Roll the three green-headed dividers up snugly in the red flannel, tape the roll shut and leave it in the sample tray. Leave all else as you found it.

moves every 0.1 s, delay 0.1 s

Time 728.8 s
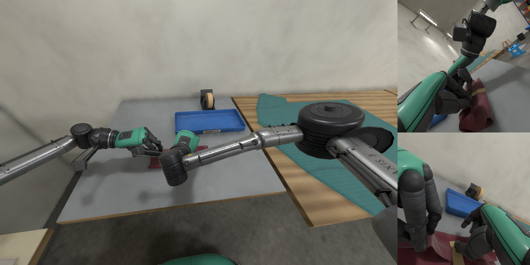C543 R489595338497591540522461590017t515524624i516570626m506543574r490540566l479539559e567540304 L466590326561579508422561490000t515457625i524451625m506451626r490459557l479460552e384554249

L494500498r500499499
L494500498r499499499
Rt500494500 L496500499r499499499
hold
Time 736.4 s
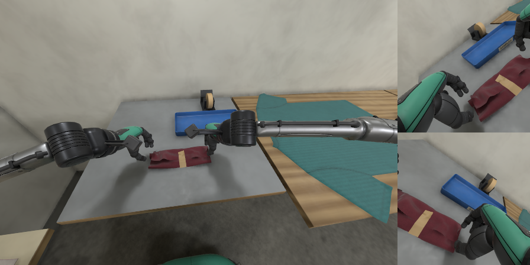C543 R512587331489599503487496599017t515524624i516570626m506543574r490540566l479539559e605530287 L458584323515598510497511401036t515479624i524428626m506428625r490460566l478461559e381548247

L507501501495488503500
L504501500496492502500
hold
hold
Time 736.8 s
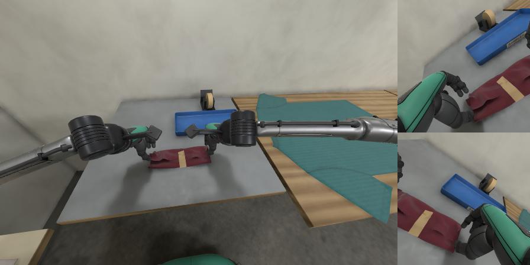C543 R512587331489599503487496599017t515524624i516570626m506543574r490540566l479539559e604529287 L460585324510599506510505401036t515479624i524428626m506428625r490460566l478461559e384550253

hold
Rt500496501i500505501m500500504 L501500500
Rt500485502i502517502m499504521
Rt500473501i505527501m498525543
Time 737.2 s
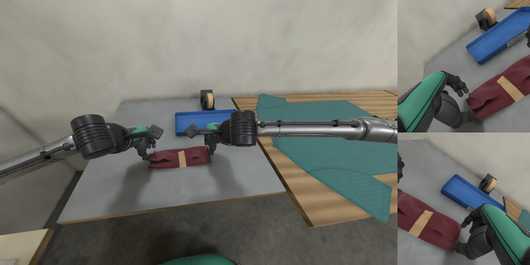C543 R512587331489599503487496599021t515522625i516573626m506543577r490540566l479539559e605529287 L460585324510599506510505401036t515479624i524428626m506428625r490460566l478461559e385550253

Rt500470498i505528497m497549544
Rt500479496i506518496m501556525
Rm502535506
Rt500496499m502517500
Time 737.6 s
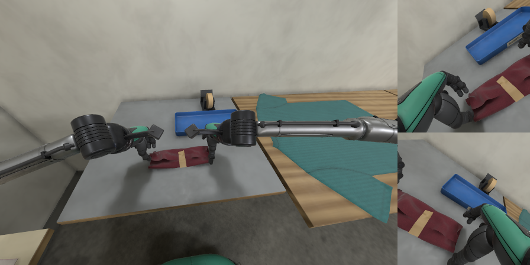C543 R512587331489599503487496599096t515489623i523602626m505600625r490540566l479539559e605529287 L460585324510599506510505401036t515479624i524428626m506428625r490460566l478461559e385550253

hold
hold
hold
R500501500t500502501i501500500m500498500 L500501500
R500502501t500507502i500494500m500493500 L500503500
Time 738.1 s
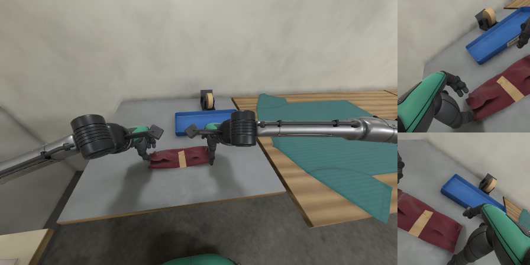C543 R512587331489599503487496599096t515488623i523602625m506606626r490540566l479539559e605529287 L460585324510599506510505401036t515479624i524428626m506428625r490460566l478461559e385550253

R500503501t500512501i500490500m500489500 L500504500
R500504501500499500500t500513501i500491499m501489500 L499504500500499500500
R500505501i500491499m501489500 L499504500
R500505501i500489500m500488500 L500504500
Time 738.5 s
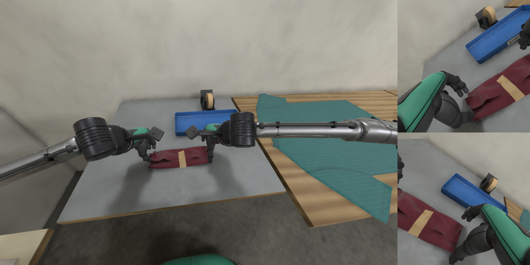C543 R512589331489599503486496599072t515503626i523589625m507592626r490540566l479539559e604530287 L460587324510599506511504401036t515479624i524428626m506428625r490460566l478461559e385551253

R500505501500499500500t500504498i500488500m500488500 L500504500
R500505501t500508499i500488500m500488500 L500505500500499500500
R500505502501499500500t500510500i500495500m500489500 L499505499
R499504502t500511500i500495500m500494500 L500506499500499500500
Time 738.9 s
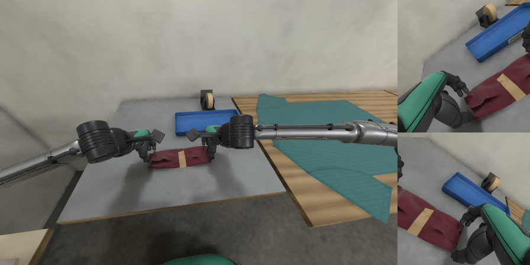C543 R512591332489599503485496599053t515509624i523576625m506578626r490540566l479539559e604531287 L460589324510599506512504401036t515479624i524428626m506428625r490460566l478461559e385552253

R499505501500499500500t500502500i500499500m500499500 L500506500500499500500
R500505501t500503500i500495500m500497499r500500499 L500506500
R500506502500499500500t500501500i500498500m500498500r499500500 L500505500500499500500
R500506502t500505500r499500500 L499506500
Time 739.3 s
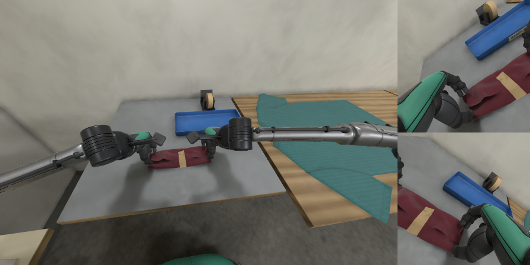C543 R512593333489599503484496599041t515516624i523572625m506572625r490540566l479539559e604532287 L460591324510599506513504401036t515479624i524428626m506428625r490460566l478461559e385553252

R500507501t500502500r500500501 L500507500
R500508500t500505499i500497499m500497499r501500500 L500508500
R500508500t500502500i500501500m500500499 L500508500
R500508500t500502500i500501500m500501500 L500508500
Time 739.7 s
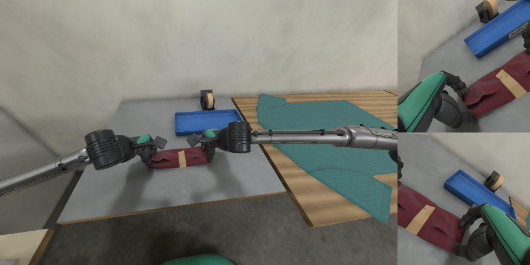C543 R512596333489599503483496599035t515520624i523570625m506571625r490540566l479539559e604533287 L460594324510599506514504401036t515479624i524428626m506428625r490460566l478461559e386554252

R500507499 L500507500
R500505499 L500505499
R500502500 L500503499
hold
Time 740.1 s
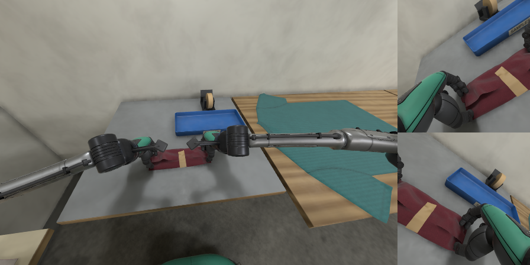C543 R512599333489599503484496599036t515521624i523572625m506572625r491540566l479539559e604535288 L460597324510599506514504401036t515479624i524428626m506428625r490460566l478461559e386555251

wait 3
L500500500
L500501500
L500502500
Rt500501500
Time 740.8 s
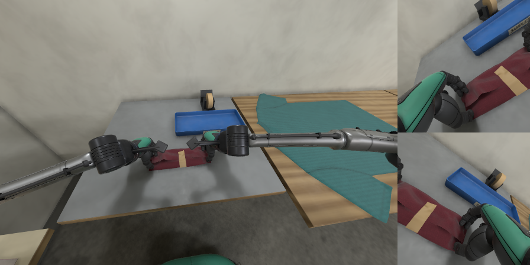C543 R512599333489599503484496599036t515521624i523572625m506572625r491540566l479539559e604535288 L460598324510599506514504401036t515479624i524428626m506428625r490460566l478461559e386555251

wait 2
L500500501
L500501501
L500502500
L500502500
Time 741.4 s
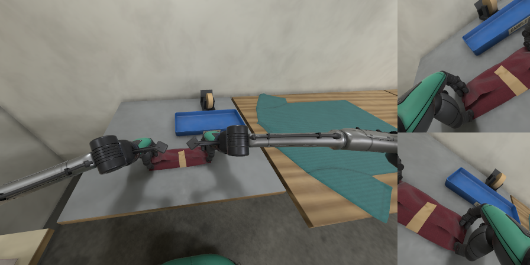C543 R512599333489599503484496599036t515521624i523572625m506572625r491540566l479539559e604535288 L460598324510599506513504401036t515479624i524428626m506428625r490460566l478461559e386555251

L500502500
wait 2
R500502501t500505500i500496500m500495500 Lt500495500i500506500m500504500
L500502501
R500501502i500496500m500495500 L500502502i500506500m500504500
Rt500504500i500496500m500495500 Lt500496500i500506500m500504500
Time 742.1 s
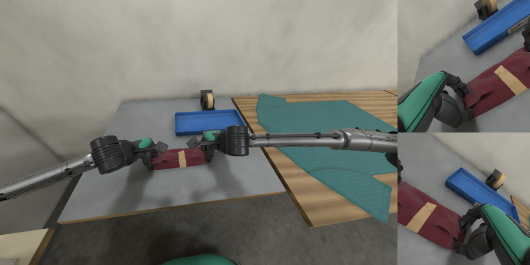C543 R512599333489599503484496599030t515524624i523569625m506568625r491540566l479539559e603535288 L460598324510599506513504401029t515476624i524433626m506431625r490460566l478461559e386556252

R500501503t500504500i500496500m500495500 L499501502i500506500m500504500
Rt499504500i500496500m500495500 L499501502t500496500i500506499m500504500
R500501502t499504500i500496500m500495500 L499502503t500496500i500506499m500504500
R500501502t499505500i500496500m500495500 Lt500496500i500505500m500504500
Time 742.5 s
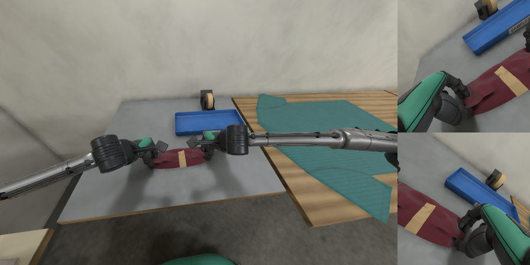C543 R512599334489599503484496599021t516528624i523564625m506562625r491540566l479539559e603535288 L460598325510599506514504401020t515473624i524440625m506436625r490460566l478461559e386556252

R500502502t499505500i500495500m500495500 L500501502t500496500i500504500m500505500
R500502502t499505500i500495500m500495500 L500501502t500496500i500505500m500505500
R500501502t499505500i500495500m500495500 Lt500496500i500505500m500505500
R500501502t499506500i500495500m500495500 L499502502t500495500i499505500m500505500
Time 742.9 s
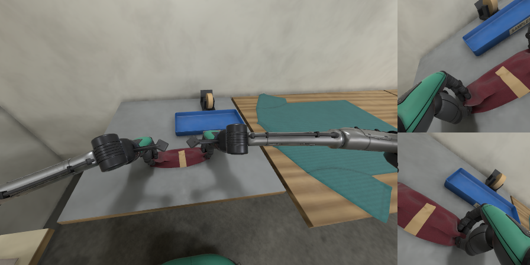C543 R512599334489599503484496599010t516532625i523559625m506556625r491540566l479539559e603535288 L460598325510599506514504401010t515468624i524445625m506442625r490460566l478461559e386556252

R500502503t499506500i500495500m500494500 Lt499495500i499505499m500505500
Rt499507500i500495500m500494500 L500501502t499495500i500505499m500505500
Rt499508499i500494499m500495499 Lt499494500i500504499m500505500
R501502501500500500500t499509499i500494499m500496499 Lt499493499m500505500
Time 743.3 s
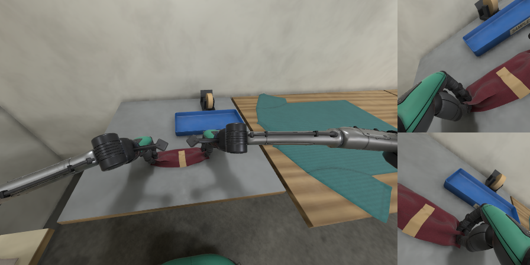C543 R512599335489599503483495599000t516536626i524553626m507550626r491540566l479539559e603535289 L460598326510599506514504401000t515465625i524451625m506449625r490460566l478461559e386556252

Rt500509497i499497499m499496498 L499502501t500495499i499502500m500501500
Rt501517494i498494497m498492496r499500498l500501498 Lt500487496i498506498m499505497r500500499l501500499
Rt501525490i497490496m498488494r500500497 Lt501479492i497509496m499508495r500500497l501500497
Rt502527490i497490496m499488494r500500497l501500497 Lt502475490i496511495m499510494
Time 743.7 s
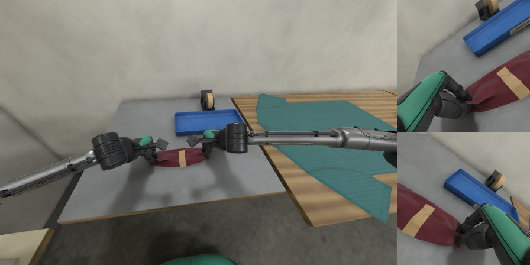C543 R512599335489599503483495598000t515537626i524549625m506549626r490540565l479539558e603535288 L460598326510599506514504401000t515463625i525452625m506452625r490460565l479461559e386556252

Rr500500497l501500498 Lm499509495r500500497l501500497
Rr500500497l501500498 Lr500500497l501499497
Rr500500497l500500498
R501501501r500500497l500500498 Lr500499497l500500498
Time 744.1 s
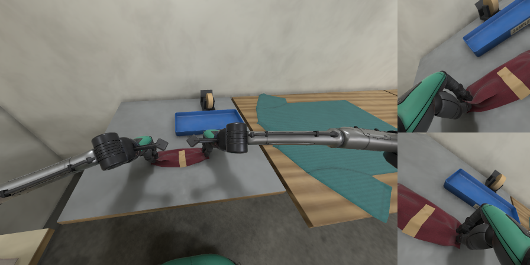C543 R512599335489599503483495598000t515537626i523549625m504546625r490540561l479539555e603535288 L460598326510599506514504401000t516463625i526452625m508452625r490460561l479461555e386556252

R501499501l500500498 L500499500l500500498
R501495500r500501497l500501498 L500495500r500499497
R501492500l500501498 L500491500l500499498
R501489500 L500489500r500499498
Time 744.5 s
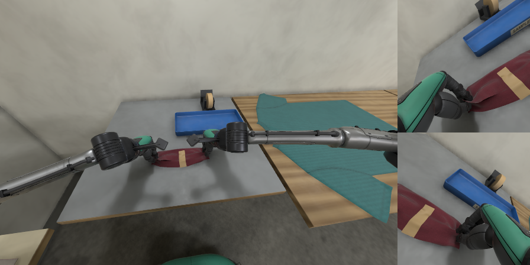C543 R512598335489599503483495599000t515538626i523549625m504546625r491540558l479540553e603535288 L460597326510599506514504401000t516463625i526452625m508452625r490459558l479460553e386556252

R501488500r499501499l500501499 L499488500l500499499
R501488500 L499487500r500499499l500499499
R500492500r499501499l500501499 L499491500r500499499
Rr500502499 Lr499499499l500499500
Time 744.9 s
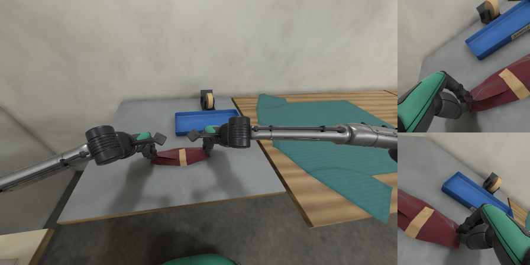C543 R512593335489599503484495599000t515538626i523549625m504546625r490541557l478541551e604533288 L459593326510599506513504401000t516463625i526452625m508452625r490458557l478459551e386554253

hold
Lr500499500
hold
hold
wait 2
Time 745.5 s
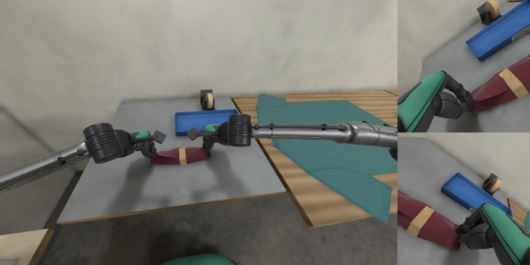C543 R512593335489599503484495599000t515538626i523549625m504546625r490543556l478542551e604533288 L459592326510599506514504401000t516463625i526452625m508452625r490457556l478458551e386554253

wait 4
R501498500 L500498500
R501493500 L500493500
R501486500 L500486500
R500482500 L500482499
R500482500 L500482499
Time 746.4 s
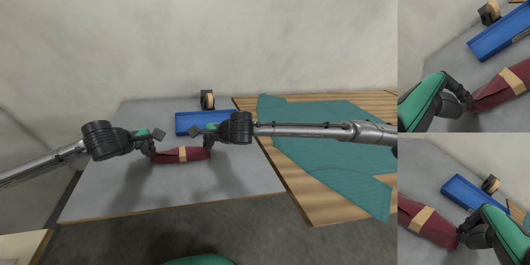C543 R512590335489599503484495599000t515538626i523550625m504546625r490543556l478542551e604532287 L459589326510599506514504401000t516463625i526452625m508452625r490457556l478458551e386553253

R500482500 L500482500
R500482500 L500482500
R500482500e502490499 L500482500
R501483500 L500483500
